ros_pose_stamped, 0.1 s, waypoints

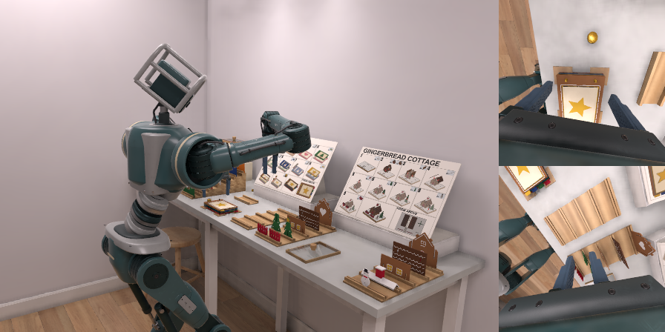R 443 -96 231, 0 0 -100, 95 -31 0, 28. L 405 236 65, 0 0 -100, 97 -24 0, 105. Base. Camera -619 -1310 574, 61 77 -20, 79 -61 3
right_pose: {position: {x: 0.4427, y: -0.0956, z: 0.2314}, orientation: {x: 0.809, y: 0.588, z: 0.000, w: 0.002}}
right_gripper: {position: 0.0280}
left_pose: {position: {x: 0.4052, y: 0.2357, z: 0.0649}, orientation: {x: 0.789, y: 0.615, z: 0.002, w: 0.000}}
left_gripper: {position: 0.1050}
base: {forward: 0.0000, left: 0.0000, turn_left: 0.000}

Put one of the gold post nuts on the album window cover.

right_pose: {position: {x: 0.4429, y: -0.0957, z: 0.2311}, orientation: {x: 0.810, y: 0.586, z: 0.000, w: -0.006}}
left_pose: {position: {x: 0.4082, y: 0.2460, z: 0.0649}, orientation: {x: 0.849, y: 0.528, z: 0.002, w: 0.001}}
left_gripper: {position: 0.0987}
base: {forward: 0.0000, left: -0.0004, turn_left: -0.001}
